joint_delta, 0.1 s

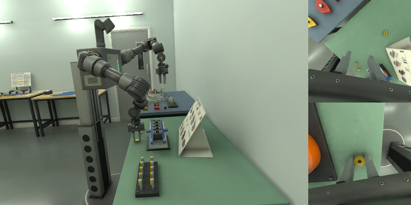R joints 67 19 -125 113 -57 -35 -108, 307 -164 18, -1 0 -100, -95 -32 1, 26. L joints 119 39 -117 123 -71 15 40, 451 272 361, 0 0 -100, 75 -66 0, 42. Torso joints 882. Base. Camera 645 -1278 552, -17 96 -23, 98 16 -6

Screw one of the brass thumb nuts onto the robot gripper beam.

R535513509545472515533475 L500500500501500500500500
